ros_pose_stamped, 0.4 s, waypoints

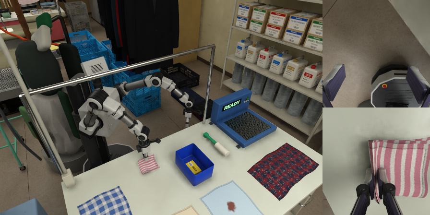R 488 -301 843, 0 0 -100, 66 -75 0, 5. L 679 248 718, 0 0 -100, 0 -100 0, 96. Camera 833 -1102 1890, -22 77 -60, 97 26 -2
right_pose: {position: {x: 0.4885, y: -0.3007, z: 0.8432}, orientation: {x: 0.937, y: 0.350, z: -0.002, w: 0.001}}
right_gripper: {position: 0.0048}
left_pose: {position: {x: 0.6795, y: 0.2477, z: 0.7183}, orientation: {x: 1.000, y: 0.000, z: -0.001, w: 0.000}}
left_gripper: {position: 0.0960}

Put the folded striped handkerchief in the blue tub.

right_pose: {position: {x: 0.4913, y: -0.3035, z: 0.8633}, orientation: {x: 0.937, y: 0.350, z: 0.007, w: 0.016}}
right_gripper: {position: 0.0037}
